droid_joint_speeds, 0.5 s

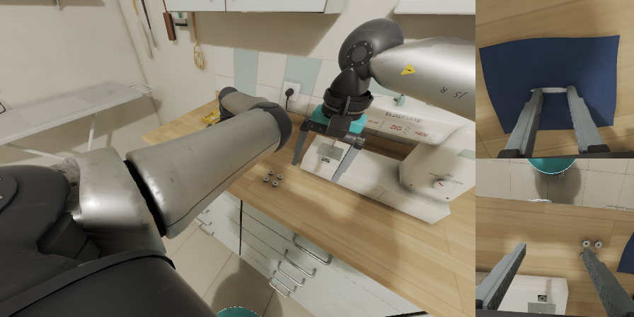R joints 96 9 -83 85 -85 98 -103, 397 57 1037, 0 0 -100, 0 100 0, 80. L joints 83 -11 97 68 94 80 115, 473 362 875, 0 0 -100, 12 99 0, 34. Torso joints 252. Camera 78 48 1308, 60 43 -67, 58 -81 0

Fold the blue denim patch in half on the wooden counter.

[0.00, 0.00, 0.00, 0.00, 0.00, 0.00, 0.00, 0.00, -0.01, 0.00, 0.00, -0.01, 0.00, -0.01, 0.01, 0.58, 0.000]
